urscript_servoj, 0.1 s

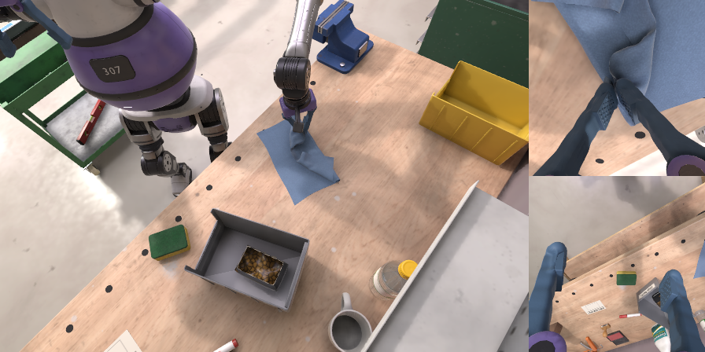R joints 127 5 -83 80 125 -104 82, 375 31 421, 0 0 -100, 0 100 0, 100. L joints 100 90 -115 107 -99 78 28, 366 532 47, -2 9 -100, 16 -98 -9, 1. Torso joints 283. Camera 896 475 783, -46 -7 -89, 6 99 -11
servoj([2.2095, 0.0938, -1.4529, 1.3992, 2.1864, -1.8211, 1.4246]) # right
rq_move(0) # right
servoj([1.7440, 1.5747, -2.0026, 1.8760, -1.7297, 1.3664, 0.4949]) # left
rq_move(252) # left
set_torso([0.283])

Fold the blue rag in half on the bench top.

rq_move(255) # left
